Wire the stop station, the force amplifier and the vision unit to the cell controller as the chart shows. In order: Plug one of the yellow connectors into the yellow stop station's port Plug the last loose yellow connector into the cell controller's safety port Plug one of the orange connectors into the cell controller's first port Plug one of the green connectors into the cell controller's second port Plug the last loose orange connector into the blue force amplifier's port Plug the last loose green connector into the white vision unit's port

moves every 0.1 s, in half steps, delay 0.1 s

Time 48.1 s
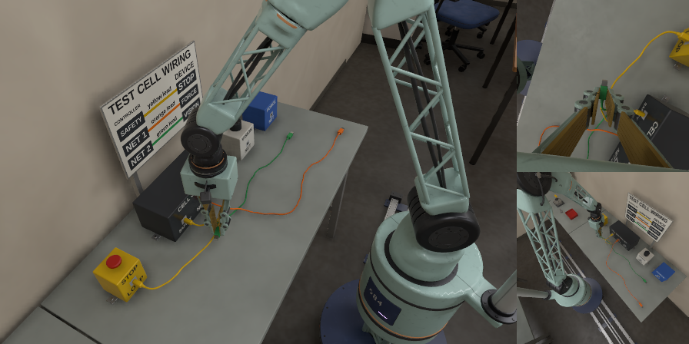C545 R461708409496600497404497528015e540532400

R512476546500536498500
R513482550502538498500
R515488551502538498500
R517494553502538498500
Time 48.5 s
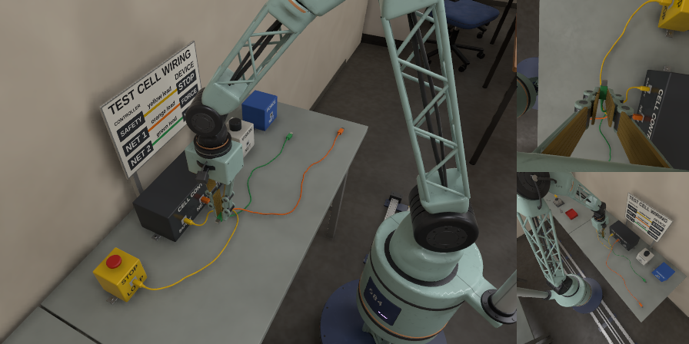C545 R463704418496600498414498551015e544531403

R517500553502536498500
R517504553502538498500
R515508553504538499500
R515510553504538499500
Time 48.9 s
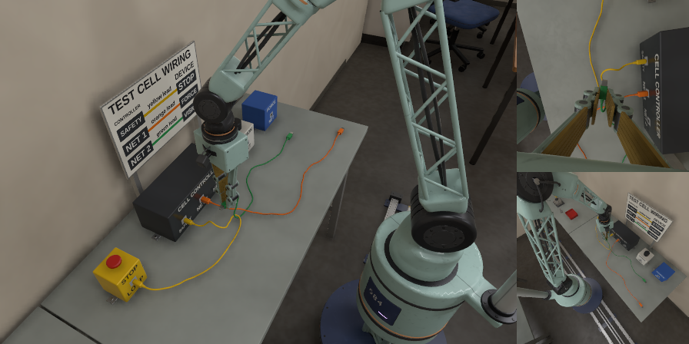C545 R467705432496600499434498575015e546531409

R515512553504536499500
R515514551502536500500
R513516550502538500500
R511518550502538498500
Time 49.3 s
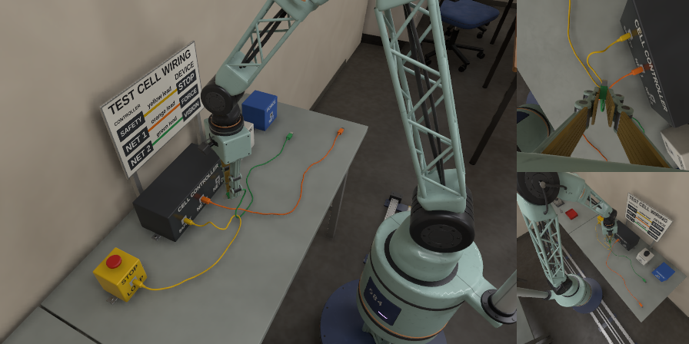C545 R470707443496600500455498589015e546532413

R509520551502538498500
R507522551502536498500
R505524548504536501500
R504528544504538501500
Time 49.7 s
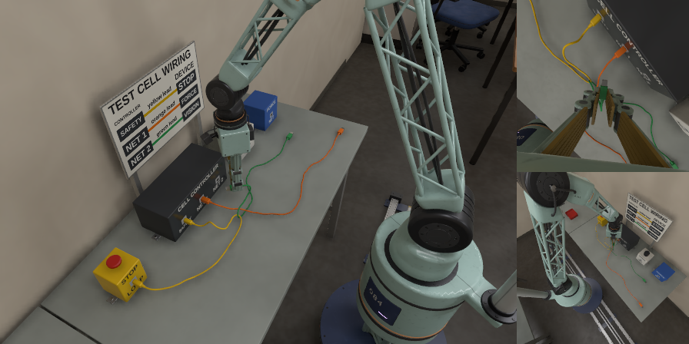C545 R473712456497600501484499599015e542535422

R502532544504538499500
R497534542502538498500
R493534539502538498500
R487534538502536500500
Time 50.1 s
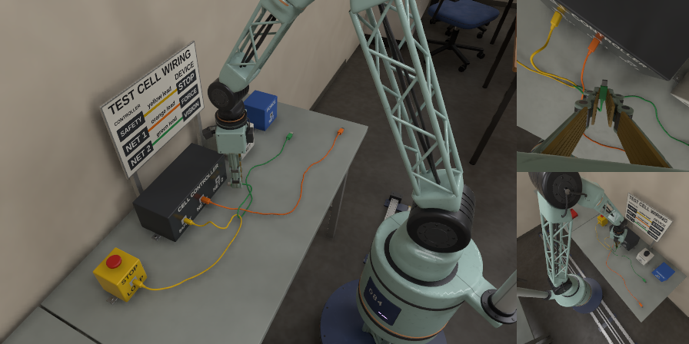C545 R474718464498600502510498599015e538538427

R477536536502536500500
R470532534502538500500
R465528527503536503500
R473520519503528503500
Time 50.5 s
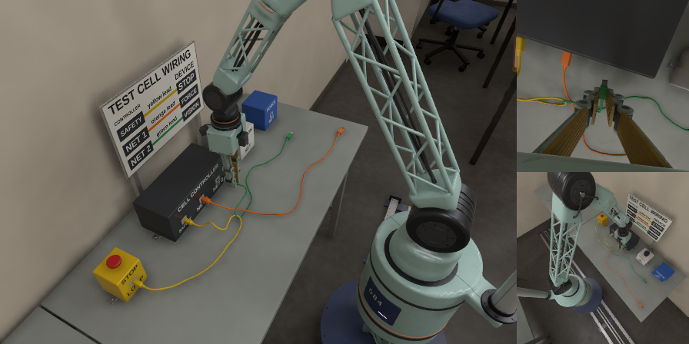C545 R469725472499600502537498593015e530544434

R483512511502520502500
R493504505502510502500
hold
hold
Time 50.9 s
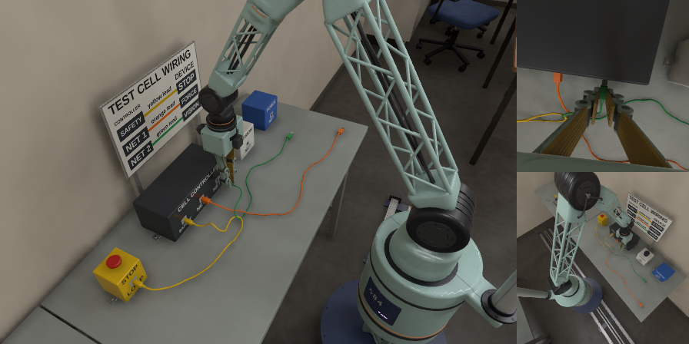C545 R467728474499600504548497587015e527546436

R500500498500500500500
R496500501
R491500502
R489500504
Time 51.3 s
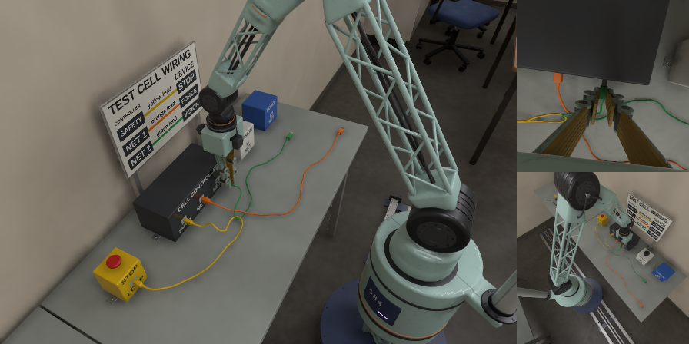C545 R466728474499600504548497587015e527546436

R489500504
R490500506
R490502506
R490502506
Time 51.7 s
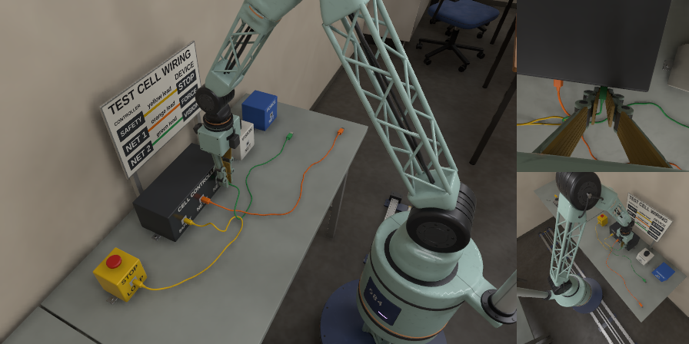C545 R464728476499600503548498587015e525548437

R488500506
R487500505
R487500505
R487500505
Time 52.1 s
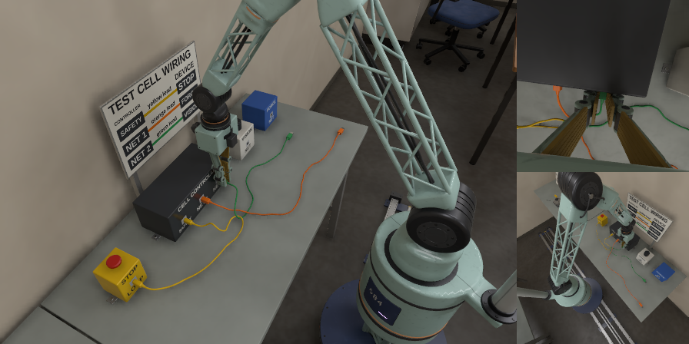C545 R462728476500600503549497587015e524548437

R484500507
R482500508
R484500507
R487500505
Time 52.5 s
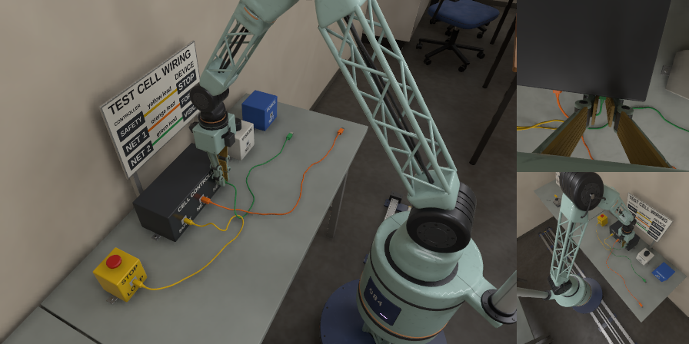C545 R461728477501600503549497587015e523549438

hold
hold
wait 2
R496500501
R502500498
